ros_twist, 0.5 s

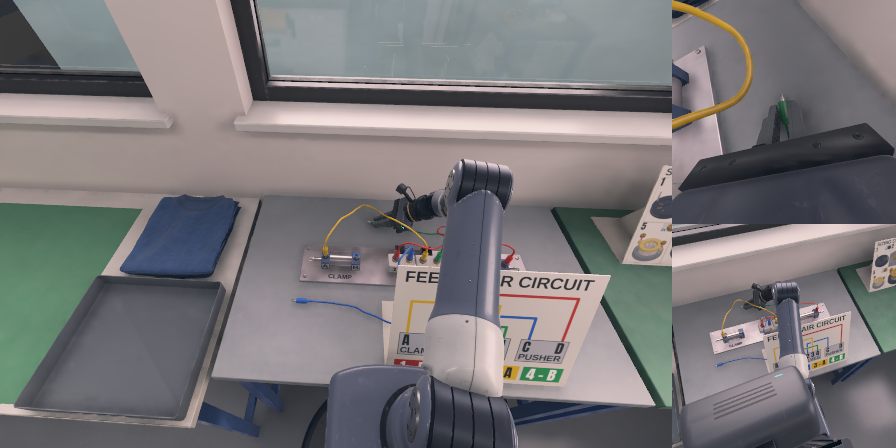R 652 56 17, 16 76 -63, 98 -20 0, 14. Base. Camera 18 158 781, 63 4 -78, 6 -100 0

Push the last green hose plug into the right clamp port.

twist: {linear: {x: 0.032, y: -0.053, z: 0.082}, angular: {x: -0.38, y: -0.14, z: 0.18}}
gripper: {position: 0.000}
cmd_vel: {linear: {x: 0.000, y: 0.000}, angular: {z: 0.000}}
